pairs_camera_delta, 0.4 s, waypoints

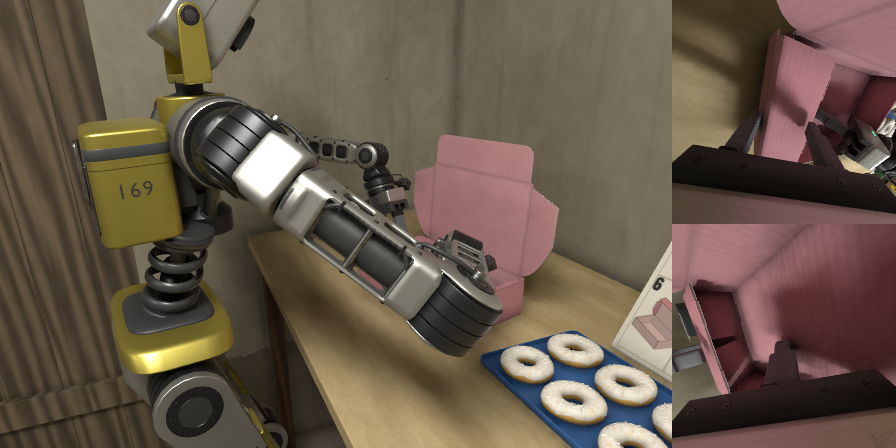R 187 145 979, -11 47 88, 41 83 -39, 0. L 133 47 1067, 25 97 -3, 44 -14 -89, 63. Base. Camera 477, -5 -95 -32

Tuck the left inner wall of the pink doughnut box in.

R: position x=+0 y=+5 z=+1 rotation rx=-0.6 ry=+0.0 rz=+0.0 | L: position x=+7 y=+6 z=-9 rotation rx=+6.6 ry=-1.5 rz=+3.3 grip=+1 | base forward=+0 left=+0 turn_left=+0.0
